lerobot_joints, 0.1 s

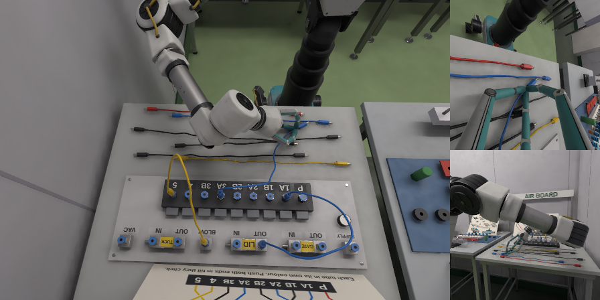R joints 35 64 -43 101 -70 82 143, 391 -169 13, -26 65 -71, 56 70 44, 1, tips 0 -5 200, 6 4 200, -6 6 201. Torso joints 305. Base. Camera 762 -381 654, -43 0 -90, 3 100 -1
{"j1.pos": 34.5, "j2.pos": 63.6, "j3.pos": -43.3, "j4.pos": 100.9, "j5.pos": -69.7, "j6.pos": 82.0, "j7.pos": 142.7, "grip.pos": 0, "thumb_x.pos": 0.0, "thumb_y.pos": -4.5, "thumb_z.pos": 200.3, "index_x.pos": 6.1, "index_y.pos": 4.2, "index_z.pos": 200.0, "middle_x.pos": -6.0, "middle_y.pos": 5.9, "middle_z.pos": 200.9, "t1.pos": 305.4, "forward.pos": 0.0, "left.pos": 0.0, "turn_left.pos": 0.0}

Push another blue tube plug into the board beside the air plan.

{"j1.pos": 34.5, "j2.pos": 63.3, "j3.pos": -43.5, "j4.pos": 100.7, "j5.pos": -70.0, "j6.pos": 81.9, "j7.pos": 142.7, "grip.pos": 0, "thumb_x.pos": 0.0, "thumb_y.pos": -0.6, "thumb_z.pos": 199.8, "index_x.pos": 1.1, "index_y.pos": 0.7, "index_z.pos": 199.5, "middle_x.pos": -2.0, "middle_y.pos": 0.8, "middle_z.pos": 199.4, "t1.pos": 305.2, "forward.pos": 0.0, "left.pos": 0.0, "turn_left.pos": 0.0}
